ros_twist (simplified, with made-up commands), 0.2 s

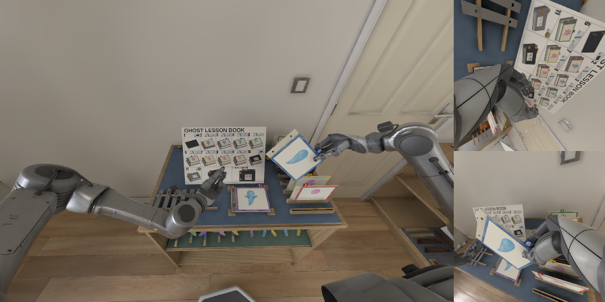R 461 -420 1092, -2 74 -67, 98 -12 -15, 0, tips 17 43 134, 24 59 136, 7 58 135, -12 55 131. L 535 -80 1005, 61 -72 33, -37 10 92, 37, tips 14 -24 134, 26 -77 135, 7 -77 135, -11 -43 71. Base. Head -12 41. Camera 137 -19 1476, 73 -15 -66, -20 -98 0

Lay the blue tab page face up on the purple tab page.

right_twist: {linear: {x: 0.050, y: 0.060, z: -0.013}, angular: {x: 0.17, y: 0.03, z: 0.02}}
right_gripper: {position: 0.000}
right_thumb: {thumb_x: 0.000, thumb_y: 0.000, thumb_z: 0.000}
right_index: {index_x: 0.000, index_y: 0.000, index_z: 0.000}
right_middle: {middle_x: 0.000, middle_y: 0.000, middle_z: 0.000}
right_ring: {ring_x: 0.000, ring_y: 0.000, ring_z: 0.000}
left_twist: {linear: {x: 0.010, y: -0.014, z: 0.016}, angular: {x: 0.33, y: -0.44, z: -0.32}}
left_gripper: {position: 0.037}
left_thumb: {thumb_x: 0.000, thumb_y: 0.000, thumb_z: 0.000}
left_index: {index_x: 0.000, index_y: 0.000, index_z: 0.000}
left_middle: {middle_x: 0.000, middle_y: 0.000, middle_z: 0.000}
left_ring: {ring_x: 0.000, ring_y: 0.000, ring_z: 0.000}
cmd_vel: {linear: {x: 0.000, y: 0.000}, angular: {z: 0.00}}
head: {pan: 0.00, tilt: 0.00}
